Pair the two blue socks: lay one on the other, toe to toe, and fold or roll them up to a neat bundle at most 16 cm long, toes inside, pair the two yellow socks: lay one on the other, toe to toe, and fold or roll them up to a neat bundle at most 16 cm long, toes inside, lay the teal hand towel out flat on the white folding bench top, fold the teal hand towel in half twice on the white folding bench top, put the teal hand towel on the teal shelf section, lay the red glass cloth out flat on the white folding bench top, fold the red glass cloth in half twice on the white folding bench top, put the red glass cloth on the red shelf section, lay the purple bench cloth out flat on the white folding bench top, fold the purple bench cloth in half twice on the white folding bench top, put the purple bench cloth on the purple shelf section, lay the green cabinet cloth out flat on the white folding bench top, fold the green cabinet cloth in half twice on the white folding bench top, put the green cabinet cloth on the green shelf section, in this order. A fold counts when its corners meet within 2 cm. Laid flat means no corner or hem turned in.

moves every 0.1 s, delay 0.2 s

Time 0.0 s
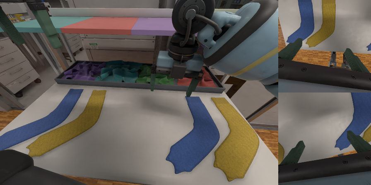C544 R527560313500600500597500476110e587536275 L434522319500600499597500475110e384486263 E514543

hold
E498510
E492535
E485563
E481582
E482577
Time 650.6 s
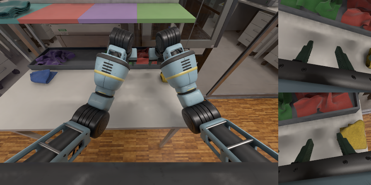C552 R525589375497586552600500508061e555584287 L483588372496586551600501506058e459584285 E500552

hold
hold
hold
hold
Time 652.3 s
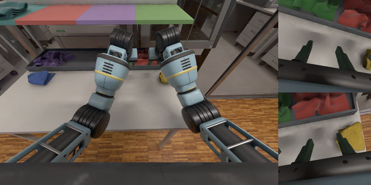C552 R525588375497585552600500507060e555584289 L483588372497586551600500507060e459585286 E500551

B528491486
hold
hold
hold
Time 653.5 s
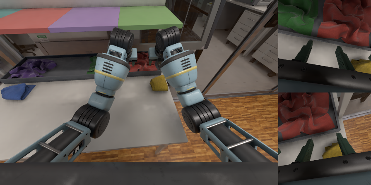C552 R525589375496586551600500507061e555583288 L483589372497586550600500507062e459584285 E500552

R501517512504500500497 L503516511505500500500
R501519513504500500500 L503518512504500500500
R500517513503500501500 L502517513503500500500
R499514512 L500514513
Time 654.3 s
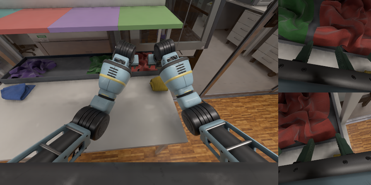C552 R525600384496582557600500507055e555585287 L484600380496582556600500507060e458586284 E500552

R499510508 L500510508499501500500
R499510505498500499500 L500510505497501500500
R500511503496500499500 L500511502495500500500
R500510501494500500500 L500510500494500499500
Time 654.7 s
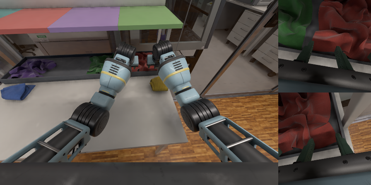C552 R525605389496583556600500506055e553582289 L484604385496583556600500506055e458583286 E500552

R500510500494500500500 L500509500494500499500
R500508499495500500500 L500508499495500500500
R500506499495500500500 L501506499496500500500
R501506499495500499500 L501506499496500500500
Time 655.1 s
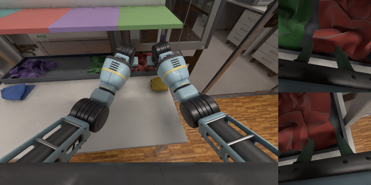C552 R525609389497587550600500506055e551577291 L484609386497587549600500506055e459578288 E500552

R500505499496500499500 L500505500496500500500
R500504499 L500504500
R500503499498500500500 L500503500498500499500
hold
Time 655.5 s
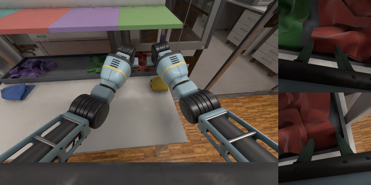C552 R525612389498590544600500506055e550573292 L484611386497590543600500506055e460575290 E500552

R500503500
hold
hold
R500504500500500500493 L500504500500500500493
R500505500500500500490 L500505500500500500490
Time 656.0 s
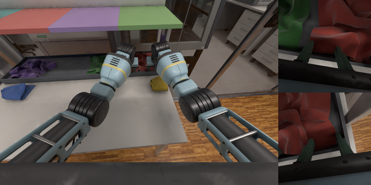C552 R525612389497591542600500506055e549572293 L484612386498591542600500506055e460574290 E500552

R501505500500500500491 L500505499499500500494
L499505499499500500500
hold
L500505500
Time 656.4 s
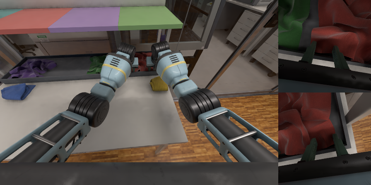C552 R525612389497590543600500507041e550573293 L484612386497591542600500506043e460574290 E500552

hold
R501505500499500500495 L500505500499500500493
hold
hold
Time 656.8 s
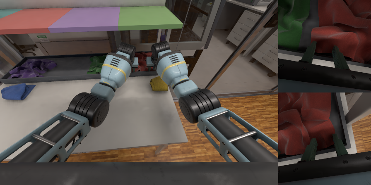C552 R525612389497590543600500507041e550573293 L484612386497590542600500506042e460574290 E500552

hold
R501505500499500499493 L499505500499500500494
hold
hold
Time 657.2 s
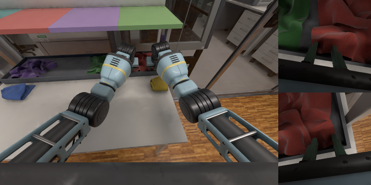C552 R525612389497590543600500507030e550573293 L484612386497591542600500506030e460574290 E500552

hold
R501505500499500500494 L499505500500500500494
hold
hold
hold
